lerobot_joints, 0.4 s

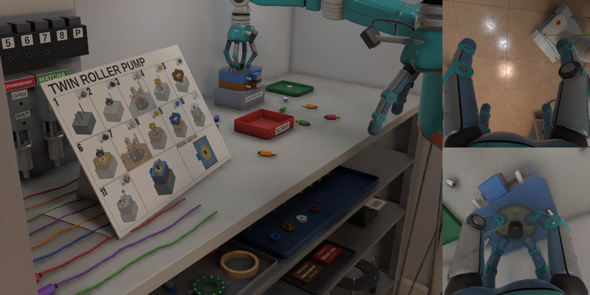R joints 78 85 -82 44 106 -90 6, 441 -700 132, -1 -1 -100, 85 -52 0, 35, tips 0 -25 123, 24 0 123, 0 24 123, -25 0 124. L joints 88 69 -50 105 -72 112 -30, 418 280 265, 0 0 -100, 0 -100 0, 126, tips 0 73 123, 73 0 123, 0 -73 123, -73 0 123. Torso joints 408. Base. Camera 808 845 484, -18 -91 -37, -98 19 1
{"right_j1.pos": 77.7, "right_j2.pos": 85.2, "right_j3.pos": -82.2, "right_j4.pos": 44.0, "right_j5.pos": 105.6, "right_j6.pos": -89.6, "right_j7.pos": 6.4, "right_grip.pos": 28, "right_thumb_x.pos": 0.0, "right_thumb_y.pos": -24.6, "right_thumb_z.pos": 123.4, "right_index_x.pos": 23.8, "right_index_y.pos": 0.0, "right_index_z.pos": 123.0, "right_middle_x.pos": 0.0, "right_middle_y.pos": 24.0, "right_middle_z.pos": 123.1, "right_ring_x.pos": -24.9, "right_ring_y.pos": 0.0, "right_ring_z.pos": 123.6, "left_j1.pos": 87.7, "left_j2.pos": 69.0, "left_j3.pos": -49.6, "left_j4.pos": 104.6, "left_j5.pos": -71.8, "left_j6.pos": 111.9, "left_j7.pos": -29.8, "left_grip.pos": 100, "left_thumb_x.pos": 0.0, "left_thumb_y.pos": 72.7, "left_thumb_z.pos": 123.1, "left_index_x.pos": 72.8, "left_index_y.pos": 0.0, "left_index_z.pos": 123.1, "left_middle_x.pos": 0.0, "left_middle_y.pos": -72.8, "left_middle_z.pos": 123.1, "left_ring_x.pos": -72.8, "left_ring_y.pos": 0.0, "left_ring_z.pos": 123.1, "t1.pos": 407.9, "forward.pos": 0.0, "left.pos": 0.0, "turn_left.pos": 0.0}

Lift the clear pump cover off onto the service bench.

{"right_j1.pos": 77.6, "right_j2.pos": 85.2, "right_j3.pos": -82.2, "right_j4.pos": 44.1, "right_j5.pos": 105.6, "right_j6.pos": -89.5, "right_j7.pos": 6.5, "right_grip.pos": 12, "right_thumb_x.pos": 0.0, "right_thumb_y.pos": -14.6, "right_thumb_z.pos": 122.4, "right_index_x.pos": 13.6, "right_index_y.pos": 0.0, "right_index_z.pos": 121.5, "right_middle_x.pos": 0.0, "right_middle_y.pos": 13.7, "right_middle_z.pos": 121.7, "right_ring_x.pos": -13.5, "right_ring_y.pos": 0.0, "right_ring_z.pos": 121.6, "left_j1.pos": 87.8, "left_j2.pos": 69.0, "left_j3.pos": -49.6, "left_j4.pos": 104.6, "left_j5.pos": -71.8, "left_j6.pos": 111.9, "left_j7.pos": -29.8, "left_grip.pos": 100, "left_thumb_x.pos": 0.0, "left_thumb_y.pos": 72.7, "left_thumb_z.pos": 123.1, "left_index_x.pos": 72.8, "left_index_y.pos": 0.0, "left_index_z.pos": 123.1, "left_middle_x.pos": 0.0, "left_middle_y.pos": -72.8, "left_middle_z.pos": 123.1, "left_ring_x.pos": -72.8, "left_ring_y.pos": 0.0, "left_ring_z.pos": 123.1, "t1.pos": 407.9, "forward.pos": 0.0, "left.pos": 0.0, "turn_left.pos": 0.0}
